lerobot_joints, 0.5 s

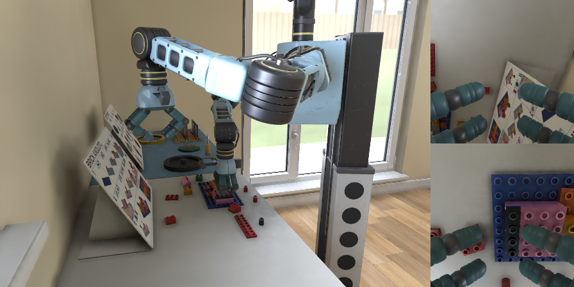R joints 62 14 -104 106 -123 79 -10, 288 22 46, 0 0 -100, 31 -95 0, 32, tips 19 -24 109, 19 24 110, -19 24 110, -19 -23 109. L joints 70 73 -55 113 -89 106 68, 422 337 315, 0 0 -100, 86 50 0, 28, tips 19 22 109, 19 -22 109, -19 -22 109, -19 22 109. Torso joints 712. Base. Camera 211 1041 511, 10 -96 -27, -99 -10 -1
{"right_j1.pos": 62.0, "right_j2.pos": 14.2, "right_j3.pos": -103.7, "right_j4.pos": 106.5, "right_j5.pos": -122.6, "right_j6.pos": 79.5, "right_j7.pos": -9.5, "right_grip.pos": 28, "right_thumb_x.pos": 18.6, "right_thumb_y.pos": -24.0, "right_thumb_z.pos": 109.1, "right_index_x.pos": 18.6, "right_index_y.pos": 24.0, "right_index_z.pos": 110.1, "right_middle_x.pos": -18.6, "right_middle_y.pos": 23.8, "right_middle_z.pos": 110.2, "right_ring_x.pos": -18.6, "right_ring_y.pos": -23.2, "right_ring_z.pos": 109.4, "left_j1.pos": 70.1, "left_j2.pos": 73.3, "left_j3.pos": -55.4, "left_j4.pos": 112.5, "left_j5.pos": -89.3, "left_j6.pos": 106.1, "left_j7.pos": 67.9, "left_grip.pos": 25, "left_thumb_x.pos": 18.5, "left_thumb_y.pos": 21.9, "left_thumb_z.pos": 108.6, "left_index_x.pos": 18.6, "left_index_y.pos": -22.3, "left_index_z.pos": 108.9, "left_middle_x.pos": -18.6, "left_middle_y.pos": -21.9, "left_middle_z.pos": 109.1, "left_ring_x.pos": -18.6, "left_ring_y.pos": 22.1, "left_ring_z.pos": 109.1, "t1.pos": 712.2, "forward.pos": 0.0, "left.pos": 0.0, "turn_left.pos": 0.0}

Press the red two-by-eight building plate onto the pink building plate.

{"right_j1.pos": 63.1, "right_j2.pos": 15.2, "right_j3.pos": -102.7, "right_j4.pos": 108.5, "right_j5.pos": -121.3, "right_j6.pos": 80.6, "right_j7.pos": -9.4, "right_grip.pos": 30, "right_thumb_x.pos": 18.6, "right_thumb_y.pos": -24.7, "right_thumb_z.pos": 109.0, "right_index_x.pos": 18.6, "right_index_y.pos": 24.9, "right_index_z.pos": 109.8, "right_middle_x.pos": -18.6, "right_middle_y.pos": 24.8, "right_middle_z.pos": 109.8, "right_ring_x.pos": -18.6, "right_ring_y.pos": -24.6, "right_ring_z.pos": 109.4, "left_j1.pos": 71.4, "left_j2.pos": 72.3, "left_j3.pos": -54.9, "left_j4.pos": 112.6, "left_j5.pos": -88.9, "left_j6.pos": 108.2, "left_j7.pos": 68.0, "left_grip.pos": 25, "left_thumb_x.pos": 18.5, "left_thumb_y.pos": 21.9, "left_thumb_z.pos": 108.6, "left_index_x.pos": 18.6, "left_index_y.pos": -22.3, "left_index_z.pos": 108.8, "left_middle_x.pos": -18.6, "left_middle_y.pos": -22.4, "left_middle_z.pos": 108.9, "left_ring_x.pos": -18.6, "left_ring_y.pos": 22.1, "left_ring_z.pos": 109.0, "t1.pos": 712.4, "forward.pos": 0.1, "left.pos": 0.0, "turn_left.pos": 0.0}
